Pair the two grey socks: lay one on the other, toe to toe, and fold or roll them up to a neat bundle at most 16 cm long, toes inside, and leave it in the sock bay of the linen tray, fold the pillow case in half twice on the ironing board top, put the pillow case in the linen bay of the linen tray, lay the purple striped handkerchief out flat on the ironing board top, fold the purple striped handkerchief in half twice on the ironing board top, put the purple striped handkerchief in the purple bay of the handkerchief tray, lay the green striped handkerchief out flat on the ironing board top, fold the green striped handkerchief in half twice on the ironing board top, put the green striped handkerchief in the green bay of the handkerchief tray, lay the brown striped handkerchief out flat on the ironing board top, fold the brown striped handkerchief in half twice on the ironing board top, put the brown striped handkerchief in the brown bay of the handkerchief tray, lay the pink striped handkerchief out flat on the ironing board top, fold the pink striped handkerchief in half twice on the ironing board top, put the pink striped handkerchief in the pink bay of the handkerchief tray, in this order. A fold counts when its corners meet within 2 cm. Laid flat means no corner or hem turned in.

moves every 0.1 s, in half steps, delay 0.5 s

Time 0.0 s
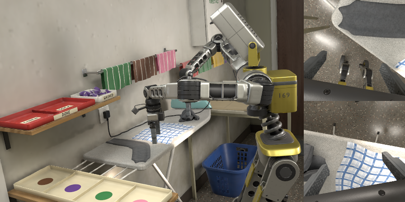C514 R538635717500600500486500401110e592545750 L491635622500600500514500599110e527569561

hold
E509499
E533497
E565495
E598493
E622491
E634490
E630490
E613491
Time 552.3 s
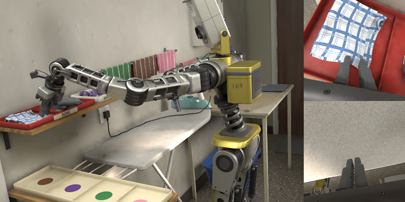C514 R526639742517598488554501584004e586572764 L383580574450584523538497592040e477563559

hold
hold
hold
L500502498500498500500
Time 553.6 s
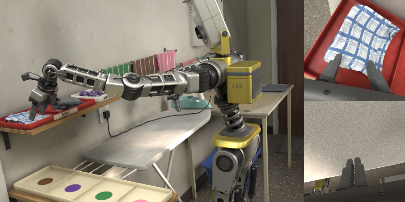C514 R526639742517598488554501584004e586572764 L379582569450584522532494595052e474561565

L500506500500498500500
L500500500500500500500
L500498500
hold
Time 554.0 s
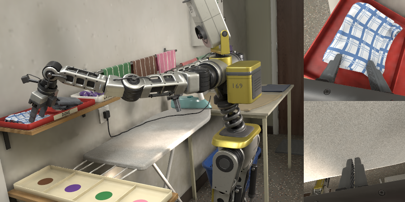C514 R526639742517598488554501584004e586572764 L379584569450584522532494595052e474562564

hold
hold
hold
L500498500500498500500
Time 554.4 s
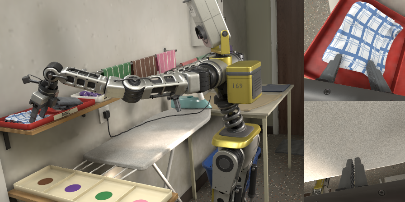C514 R526639742517598488554501584004e586572764 L379584569449583522532494595052e474562564

hold
L498500500
L498502500
L500502502
L499502504
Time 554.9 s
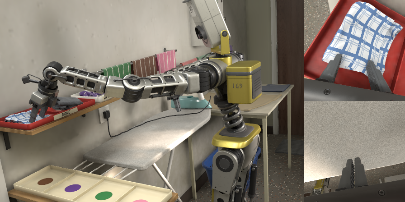C514 R526639742517598488554501584004e586572764 L379584569449583522531494595052e474562564

L499502506
L501502508
L501502508
L501502508
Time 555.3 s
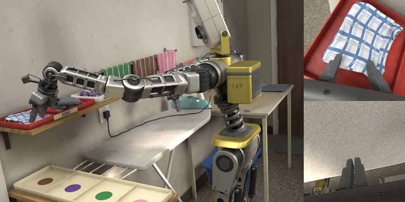C514 R526639742517598488554501584004e586572764 L378584569449583522531494595052e474562564

L501502510
L501502510
L501502508
L501502508
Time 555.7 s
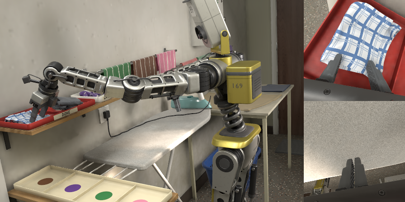C514 R526639742517598488554501584004e586572764 L379584571449583522531494595052e474563564

L501500508
hold
hold
L500502500
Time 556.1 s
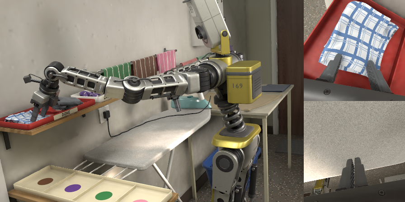C514 R526639742517598488554501584004e586572764 L379584573449583522531494595052e474563563

hold
L500498500
L502490500
L504480503500500500512
L508470503
L512466504500500500506
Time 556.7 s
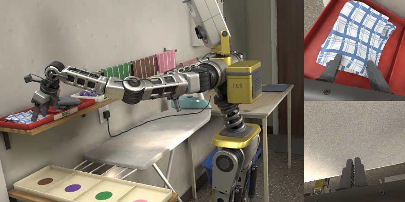C514 R526639742517598488554501584004e586572764 L379584574449583522531494595052e474564563

L514474504
L511486506
L508496503
hold
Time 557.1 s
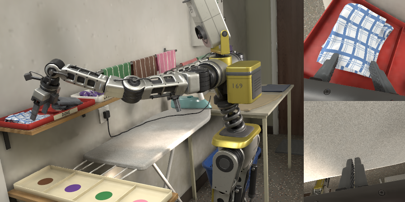C514 R526639742517598488554501584004e586572764 L380580574449583522531494595064e474562564

L500500500
hold
L498500500500500500495
L495504495
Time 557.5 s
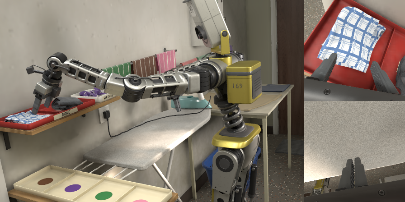C514 R526639742517598488554501584004e586572764 L382576575449583522531494595070e475562562

L491510491500502500491
L486516488
L484518487500500498496
L487516490
L493510491
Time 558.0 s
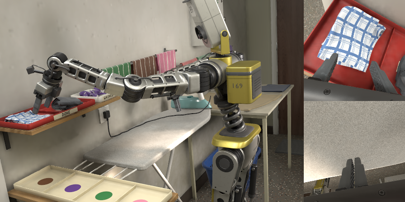C514 R526639742517598488554501584004e586572764 L382576575449583522531494595065e475562563

L497504493
hold
hold
L500500502500502500500
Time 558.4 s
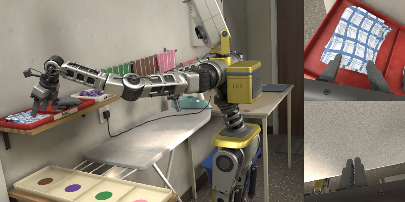C514 R526639742517598488554501584004e586572764 L379580572450584522532493595052e473560566

L500504500
L500508500500500502500
L500512500
L500510500
L498510502
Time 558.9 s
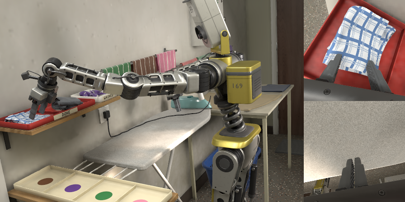C514 R526639742517598488554501584004e586572764 L378581571450584522532494595052e473560567

L498508500
L500508500
L500508500
L500506500
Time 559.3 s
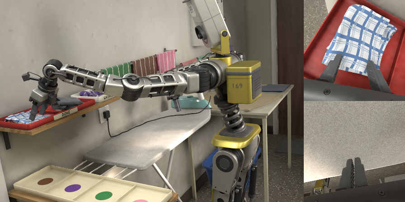C514 R526639742517598488554501584004e586572764 L378583571450584522532494595052e473562565

L500498500
hold
hold
hold
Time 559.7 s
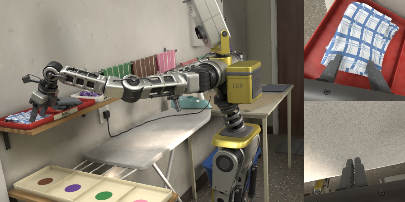C514 R526639742517598488554501584004e586572764 L378584572450583522532494595052e474563565

hold
hold
L500498500
hold
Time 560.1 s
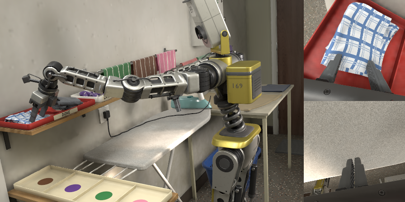C514 R526639742517598488554501584004e586572764 L378584572450584522532494595052e473563565

L498502502
L495502503
L493502505
L493502505
L495502505
L495502505
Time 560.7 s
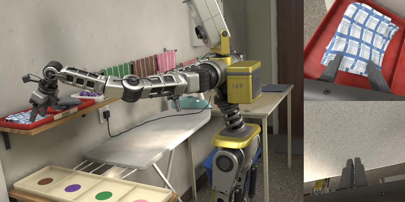C514 R526639742517598488554501584004e586572764 L378584572450584522532494595052e473562565

L495502503
hold
hold
hold
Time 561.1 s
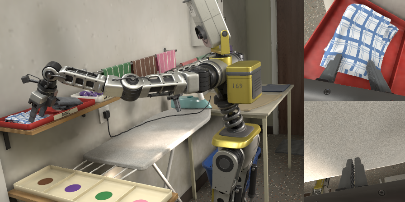C514 R526639742517598488554501584004e586572764 L377584573450584522532494595052e472561567

L500492502
L500484502500500500503
L502476502
L508472501500500500504
L515474506
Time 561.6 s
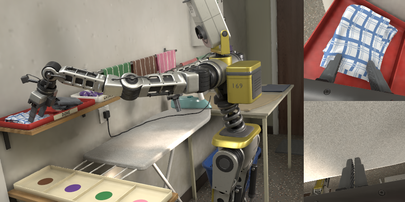C514 R526639742517598488554501584004e586572764 L376584573450584522532494595052e472561568

L521478509
L519488511
L515494510
hold
